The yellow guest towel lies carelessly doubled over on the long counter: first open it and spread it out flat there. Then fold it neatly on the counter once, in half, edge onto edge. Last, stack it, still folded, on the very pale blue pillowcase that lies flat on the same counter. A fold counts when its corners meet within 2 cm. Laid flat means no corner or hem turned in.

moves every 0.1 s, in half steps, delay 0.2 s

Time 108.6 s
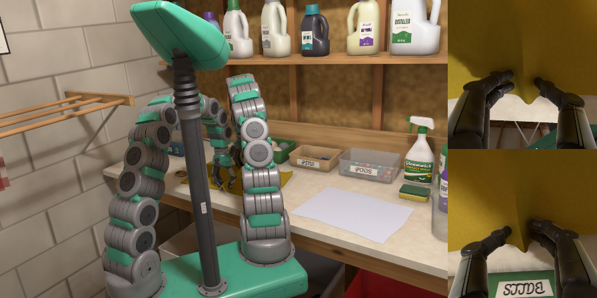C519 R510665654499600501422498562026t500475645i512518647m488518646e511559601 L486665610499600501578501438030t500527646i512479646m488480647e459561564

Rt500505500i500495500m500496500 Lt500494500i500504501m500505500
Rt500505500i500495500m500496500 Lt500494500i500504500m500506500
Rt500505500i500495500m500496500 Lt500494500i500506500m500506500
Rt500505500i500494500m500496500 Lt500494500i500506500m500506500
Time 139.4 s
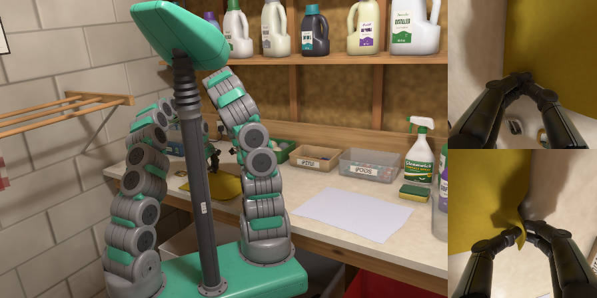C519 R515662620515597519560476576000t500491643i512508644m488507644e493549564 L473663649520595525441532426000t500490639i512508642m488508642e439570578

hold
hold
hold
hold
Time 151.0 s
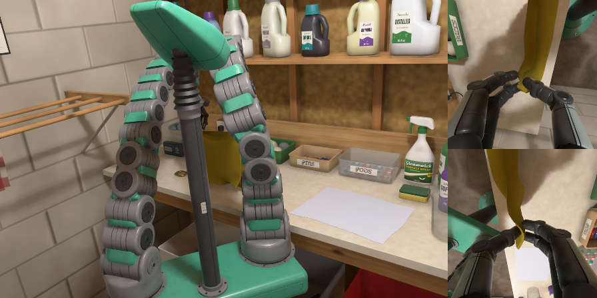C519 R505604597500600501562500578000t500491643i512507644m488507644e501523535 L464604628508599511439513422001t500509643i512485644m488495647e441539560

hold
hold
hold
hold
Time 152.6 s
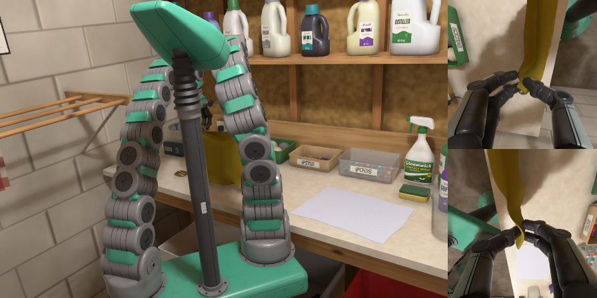C519 R512603592499600501564499577000t500491643i512507644m488507644e505522529 L472603623507599508437511423001t500509643i512485644m488495647e446539558

R572498445500506500500 L578500452495506503500
R571498447500506500500 L578500452496506503500
R571498445498506498500 L578500454498508500500
R572498445498506500500 L578500454502508498500
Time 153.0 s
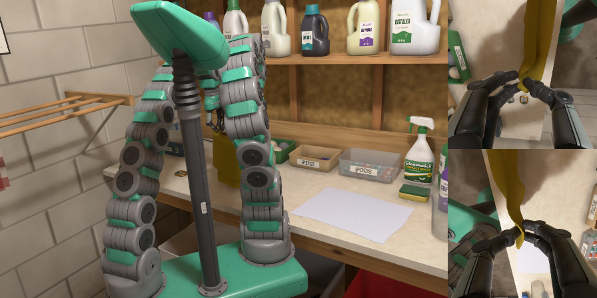C519 R528603580499600501567500574000t500491643i512507644m488507644e513521519 L489603613505600505434507426001t500509643i512485644m488495647e457539554

R571498445497508505500 L576500454504508497500
R571500445497508505500 L578500454504508499500
R571500445497508505500 L579498456505508497500
R569498445497508505500 L579498456505508495500
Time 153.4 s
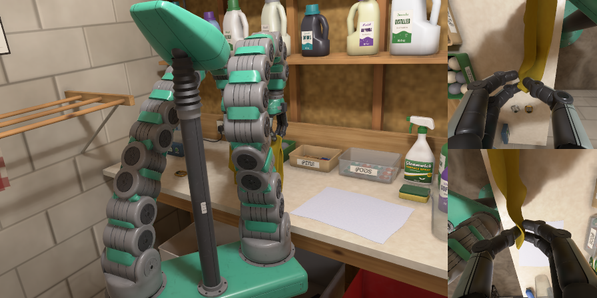C519 R543603567496600500571503570000t500491643i512507644m488507644e524521509 L506603603506600507429509430001t500509643i512485644m488496647e467538546

R569498445496508503500 L576496454505508495500
R568500443496508501500 L576496454505508495500
R566500444498508498500 L576498454503508495500
R566500444499508496500 L578498452503508495500
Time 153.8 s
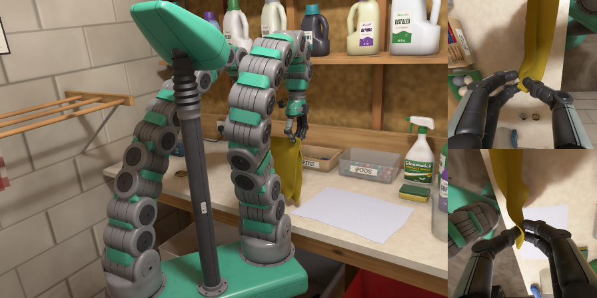C519 R558603555493600499575506566000t500491643i512507644m488507644e533522501 L524603593509599510426514434001t500509643i512485644m488496647e475538539

R566498442499508494500 L574500452503508495500
R564498442500508492500 L572500453503508493500
R558500445500508492500 L569500456503508493500
R546500456498506492500 L556502462501508496500
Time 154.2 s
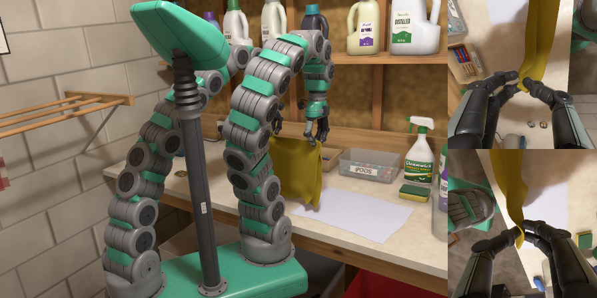C519 R573603542496600500579503561000t500491643i512507644m488507644e538524492 L541603582514598512423518439001t500508643i512485644m488496647e484540533

R533500469499504494500 L540504474502506498500
R517500484 L520502488
hold
hold
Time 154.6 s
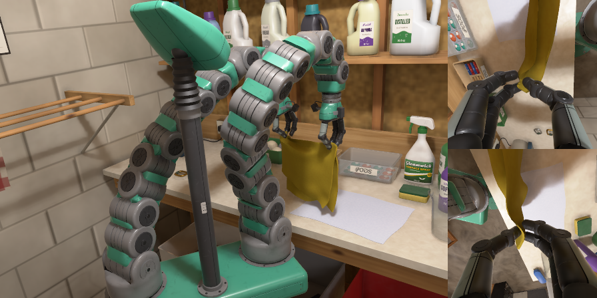C519 R581603535499600500581500558000t500491643i512507644m488507644e539525488 L550603576516598513420520443001t500508643i512485644m488496647e489542530

hold
hold
hold
hold
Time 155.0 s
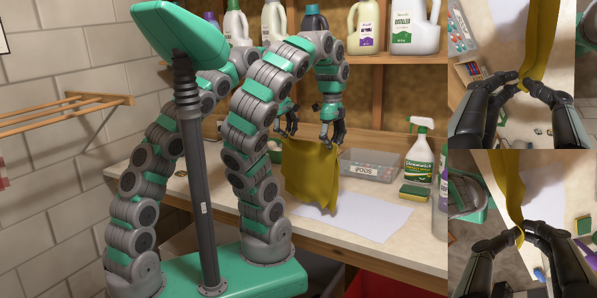C519 R581603535500600500581500558000t500491643i512507644m488507644e539525488 L550603576516598512421520443001t500508643i512485644m488496647e489541530

hold
hold
hold
hold
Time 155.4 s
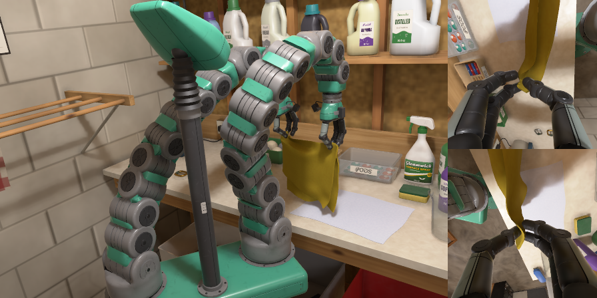C519 R581603535500600500581500558000t500491643i512507644m488507644e539525488 L550603576516598512421520443001t500508643i512485644m488496647e489541530

hold
hold
hold
hold
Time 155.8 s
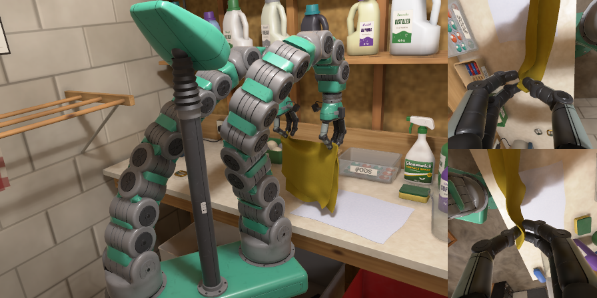C519 R581603535500600500581500558000t500491643i512507644m488507644e539525488 L550603576516598512421520443001t500508643i512485644m488496647e489541530

hold
hold
hold
hold
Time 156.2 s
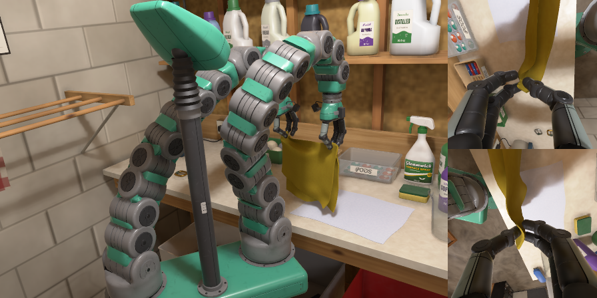C519 R581603535500600500581500558000t500491643i512507644m488507644e539525488 L550603576516598512420520443001t500508643i512485644m488496647e489541530

hold
R502500500496500503500 L500500500503500495500
R502500500493500507500 L500500500508500488500
R502500502491500514500 L498500498513500483500
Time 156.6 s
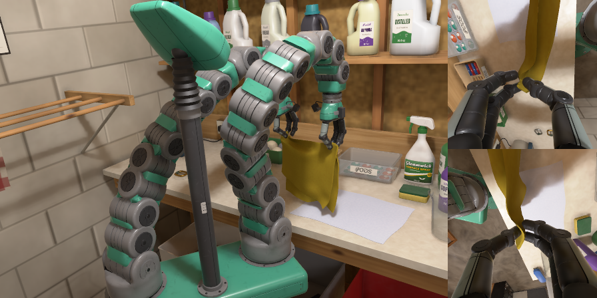C519 R581603535499600499581501558000t500491643i512507644m488507644e540525489 L550603576518598513421522443001t500508643i512485644m488496647e488541529

R502500502487500517500 L497498496516498478500e453468450
R502500502487498517500 L498498498518498476500
R500500502486498519500 L497498496520500476500
R500502502484498520500 L496500499520498476500
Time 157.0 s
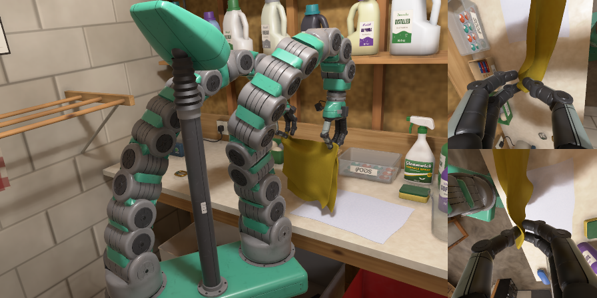C519 R581603535487599491580515558000t500491643i512507644m488507644e548524496 L550603576532592523426540446001t500508643i512485644m488495647e479535519

R502502502486498519500e533496554 L498500498519498474500
R502500502487500517500e521494555 L498500498516500478500
R502500500488500513500t500526484e503490567 L496498499513500483500
R500498498490498512500e480484584 L498502498511500485500
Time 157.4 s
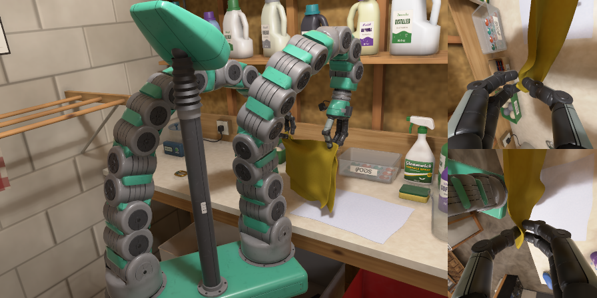C519 R581603535474594481576533556000t500491643i512507644m488507644e556524507 L550603576548580536436560452001t500508642i512485644m488495648e470533510

R500500500494498509500e467488598 L498502498510498488500
R500504502495500505500e473498587 L498500498507498493500
R502504500496500503500e487502546 L500498500503500495500
Re498502513
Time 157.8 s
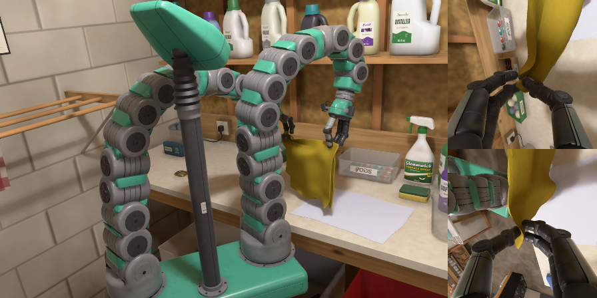C519 R581603535467591475573541554000t500491643i512507644m488507644e550522525 L550603576555573541442568456000t500507642i512485644m488495648e466533507

R500500500 L500500500
hold
hold
hold
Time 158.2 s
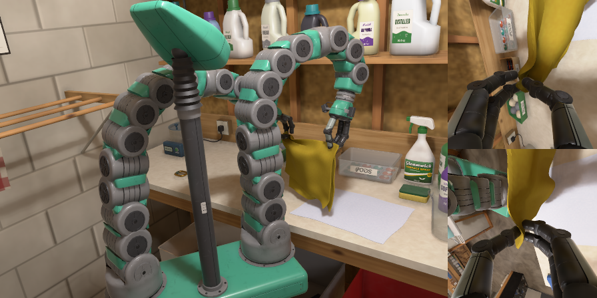C519 R581603535467591475573541554000t500491643i512507644m488507644e550522527 L550603576556572541443569456000t500507642i512485644m488495648e466533507

hold
hold
hold
hold
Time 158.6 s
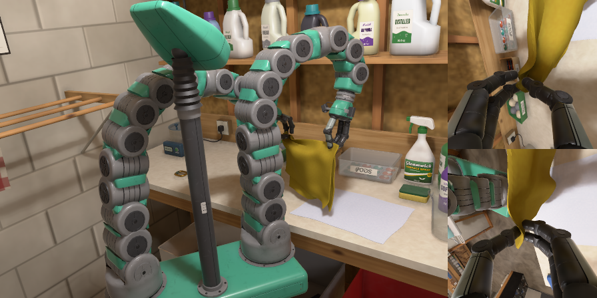C519 R581603535467591475573541554000t500491643i512507644m488507644e550522527 L550603576556572541443569456000t500507642i512485644m488495648e466533507

hold
hold
hold
hold
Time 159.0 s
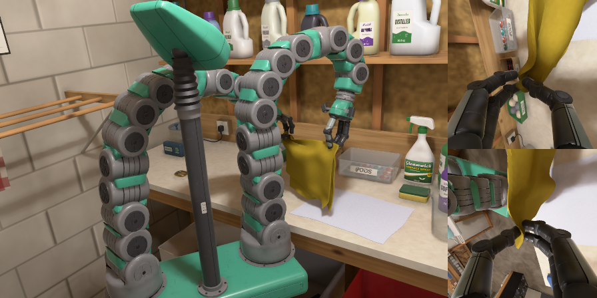C519 R581603535467591475573541554000t500491643i512507644m488507644e550522527 L550603576556572541443569456000t500507642i512485644m488495648e466533507

hold
hold
R502500498 L498500502
R503500495 L497500505
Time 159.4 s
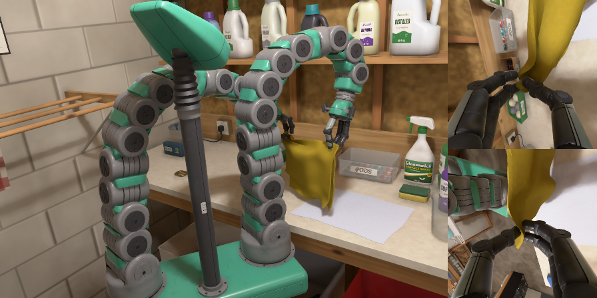C519 R581603535467591475573541554000t500491643i512507644m488507644e550522527 L550603576556572541443569456000t500507642i512485644m488495648e466533507

R503500495 L497500507
R503500495 L497500505
hold
L498500502
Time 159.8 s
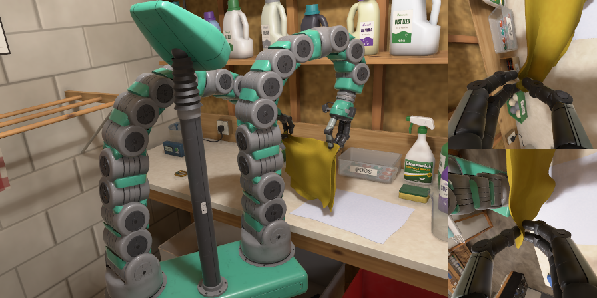C519 R582603534467591475573541554000t500491643i512507644m488507644e551522526 L549603577556572541443569456001t500507642i512485644m488495648e465533508

hold
hold
hold
hold
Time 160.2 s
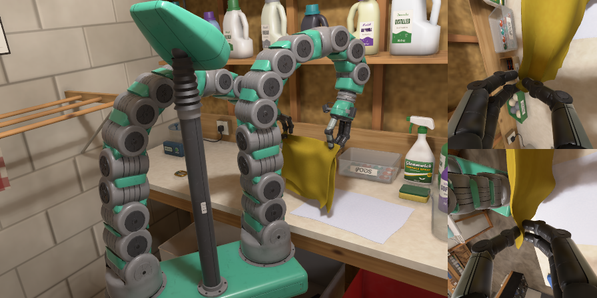C519 R582603534467591475573541554000t500491643i512507644m488507644e551522526 L549603577556572541443569456001t500507642i512485644m488495648e465533508

hold
hold
hold
hold
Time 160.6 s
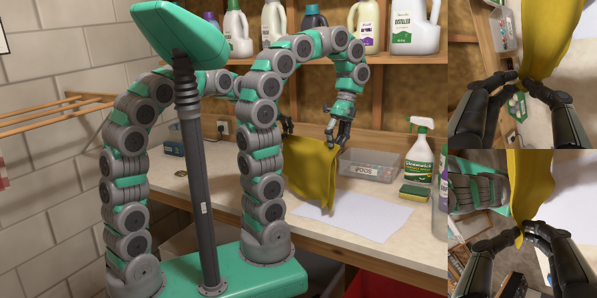C519 R582603534467591475573541554000t500491643i512507644m488507644e551522526 L549603577556572541443569456001t500507642i512485644m488495648e465533508

hold
hold
hold
hold
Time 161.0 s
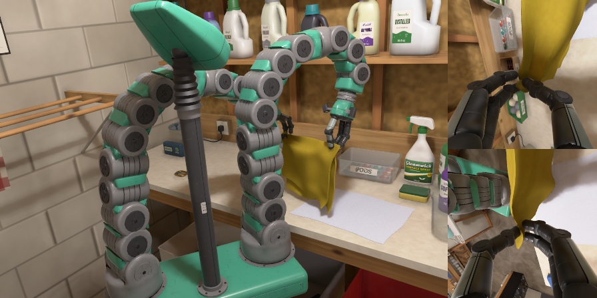C519 R582603534467591475573541554000t500491643i512507644m488507644e551522526 L549603577556572541443569456001t500507642i512485644m488495648e465533508

hold
hold
hold
hold
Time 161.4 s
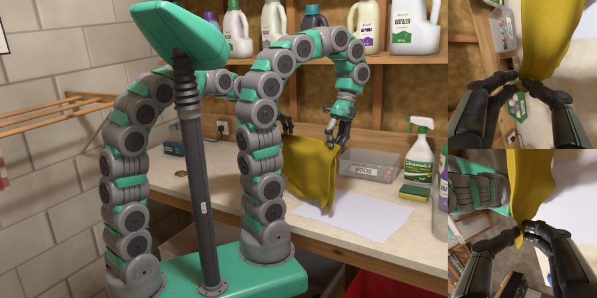C519 R582603534467591475573541554000t500491643i512507644m488507644e551522526 L549603577556572541443569456001t500507642i512485644m488495648e465533508

hold
hold
hold
hold
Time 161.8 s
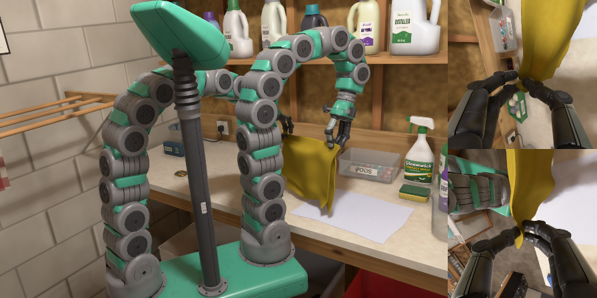C519 R582603534467591475573541554000t500491643i512507644m488507644e551522526 L549603577556572541443569456001t500507642i512485644m488495648e465533508

R505498487502498498500 L502498487495500505500
R509498472503498495500 L507498472489500508500
R512498459504496491500 L510496457482500510500
R516498448506494489500 L511498443474500513500
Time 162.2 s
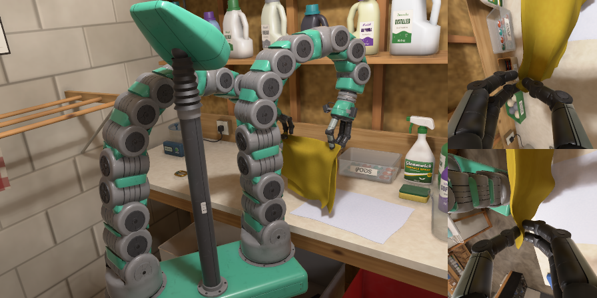C519 R583603532469592476573539555000t500491643i512507644m488507644e550522524 L550603574553575538441566453001t500507642i512485644m488495648e467533507

R521498441505494487500 L511498434472502514500
R520498439506492489500 L513498432469502510500
R519498441506492489500 L510502437469500506500
R518498445508492488500 L511502441468498504500
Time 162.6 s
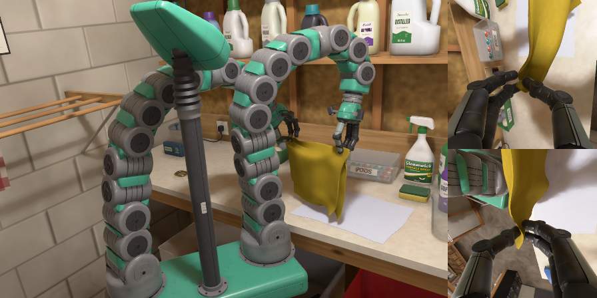C519 R587603519478595479574530560000t500491643i512507644m488507644e546521512 L552602559547586522435550442001t500508642i512485644m488495648e470531506

R516500448510490490500e481502447 L509502441468498504500
R516502448511490492500 L506504440468500504500
R514502450509492494500 L507502444474500501500
R514502458507494494500 L507504452480500500500
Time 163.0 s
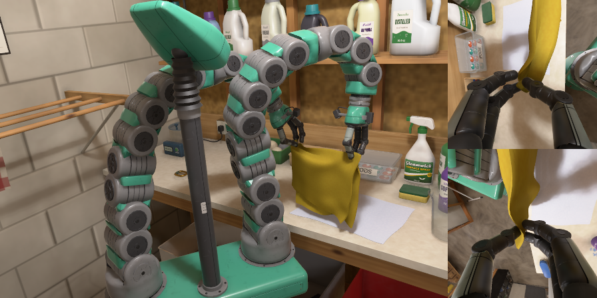C519 R591603508486598486571520567000t500491643i512507644m488507644e542521499 L554603546544590502435534432001t500508642i512485644m488495648e472531509

R513510473 L506512470488500500500
R510516488 L507518486
R504512497m500481490 L505512495
hold
